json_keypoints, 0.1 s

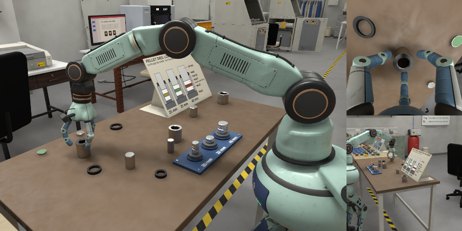R 659 -127 55, 9 9 -99, 69 -72 0, 63, tips 0 -39 146, 34 20 147, -34 20 147. Base. Camera 311 693 511, 3 -92 -39, -100 -3 0
{"arm": {"points": [648.0, -138.2, 173.7, 630.6, -97.4, 54.7, 687.8, -157.2, 54.6], "thumb": [0.0, -39.3, 146.4], "index": [34.2, 19.6, 146.7], "middle": [-33.9, 19.9, 146.8]}, "base": [0.0, 0.0, 0.000]}

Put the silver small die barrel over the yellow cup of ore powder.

{"arm": {"points": [648.1, -138.2, 171.7, 630.6, -97.3, 52.7, 688.2, -157.4, 52.7], "thumb": [0.0, -39.1, 146.4], "index": [34.0, 20.1, 146.8], "middle": [-34.1, 20.2, 146.8]}}
